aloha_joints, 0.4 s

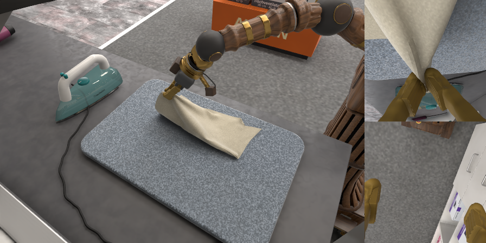R joints 154 1 57 87 -23 -80 59, 364 24 1151, 0 0 -100, 0 100 0, 100. L joints 123 18 -45 50 50 -49 -39, 629 601 1036, 53 17 -83, -31 95 0, 2. Torso joints 337. Camera 281 1039 1532, 38 -55 -75, -84 -54 -3
[2.152, 0.313, -0.787, 0.865, 0.881, -0.855, -0.673, 0.02, 2.696, 0.026, 1.000, 1.522, -0.409, -1.395, 1.021, 1.00, 0.337]

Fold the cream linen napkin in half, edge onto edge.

[2.133, 0.425, -0.750, 0.793, 0.900, -0.807, -0.757, 0.00, 2.696, 0.027, 0.999, 1.523, -0.409, -1.395, 1.021, 1.00, 0.337]
